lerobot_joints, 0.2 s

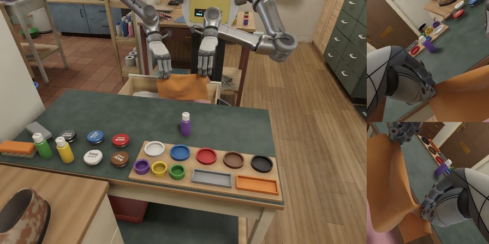R joints 96 67 -107 122 -142 36 -106, 573 -162 874, 19 3 -98, 82 54 17, 0, tips 19 52 133, 24 68 134, 6 63 135, -11 62 131. L joints 57 30 -66 126 18 -105 82, 578 13 904, 18 4 -98, -98 7 -18, 0, tips 19 -51 134, 25 -66 134, 6 -60 136, -11 -58 131. Torso joints 650. Base. Camera 1506 62 1376, -77 -11 -63, -15 99 0
{"right_j1.pos": 96.4, "right_j2.pos": 67.3, "right_j3.pos": -106.8, "right_j4.pos": 121.7, "right_j5.pos": -142.3, "right_j6.pos": 35.9, "right_j7.pos": -106.1, "right_grip.pos": 0, "right_thumb_x.pos": 19.0, "right_thumb_y.pos": 52.5, "right_thumb_z.pos": 132.7, "right_index_x.pos": 23.8, "right_index_y.pos": 67.5, "right_index_z.pos": 134.4, "right_middle_x.pos": 6.5, "right_middle_y.pos": 63.3, "right_middle_z.pos": 134.7, "right_ring_x.pos": -11.0, "right_ring_y.pos": 62.1, "right_ring_z.pos": 131.3, "left_j1.pos": 56.6, "left_j2.pos": 30.2, "left_j3.pos": -65.6, "left_j4.pos": 126.3, "left_j5.pos": 17.7, "left_j6.pos": -105.3, "left_j7.pos": 81.9, "left_grip.pos": 0, "left_thumb_x.pos": 18.7, "left_thumb_y.pos": -51.3, "left_thumb_z.pos": 133.5, "left_index_x.pos": 24.8, "left_index_y.pos": -66.0, "left_index_z.pos": 134.3, "left_middle_x.pos": 6.2, "left_middle_y.pos": -59.7, "left_middle_z.pos": 135.7, "left_ring_x.pos": -11.3, "left_ring_y.pos": -58.1, "left_ring_z.pos": 131.3, "t1.pos": 650.0, "forward.pos": 0.0, "left.pos": 0.0, "turn_left.pos": 0.0}

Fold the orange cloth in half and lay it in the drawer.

{"right_j1.pos": 103.0, "right_j2.pos": 66.8, "right_j3.pos": -115.6, "right_j4.pos": 118.2, "right_j5.pos": -133.9, "right_j6.pos": 23.6, "right_j7.pos": -116.6, "right_grip.pos": 0, "right_thumb_x.pos": 21.8, "right_thumb_y.pos": 77.4, "right_thumb_z.pos": 119.5, "right_index_x.pos": 22.6, "right_index_y.pos": 54.6, "right_index_z.pos": 130.1, "right_middle_x.pos": 6.5, "right_middle_y.pos": 55.1, "right_middle_z.pos": 131.0, "right_ring_x.pos": -11.0, "right_ring_y.pos": 62.1, "right_ring_z.pos": 131.3, "left_j1.pos": 55.9, "left_j2.pos": 29.8, "left_j3.pos": -64.9, "left_j4.pos": 126.4, "left_j5.pos": 19.9, "left_j6.pos": -106.0, "left_j7.pos": 81.8, "left_grip.pos": 0, "left_thumb_x.pos": 21.7, "left_thumb_y.pos": -78.2, "left_thumb_z.pos": 119.7, "left_index_x.pos": 22.6, "left_index_y.pos": -52.9, "left_index_z.pos": 129.2, "left_middle_x.pos": 5.7, "left_middle_y.pos": -48.2, "left_middle_z.pos": 130.4, "left_ring_x.pos": -11.4, "left_ring_y.pos": -58.0, "left_ring_z.pos": 131.3, "t1.pos": 650.0, "forward.pos": 0.0, "left.pos": 0.1, "turn_left.pos": 0.0}
